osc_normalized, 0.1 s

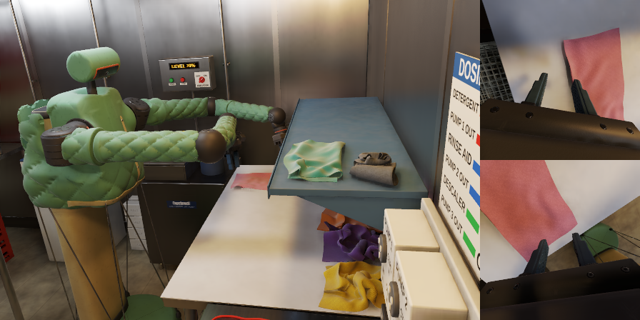R 545 289 991, 13 -17 -98, -29 -95 13, 43. L 772 454 982, 28 -25 -93, -32 -93 16, 43. Base. Camera 1104 -1336 1646, -29 89 -34, 96 28 -8

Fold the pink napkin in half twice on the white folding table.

[0.030, -0.049, 0.005, 0.034, 0.016, -0.068, 0.22, -0.030, 0.000, 0.011, 0.026, -0.004, -0.054, 0.22, 0.000, 0.000, 0.000]
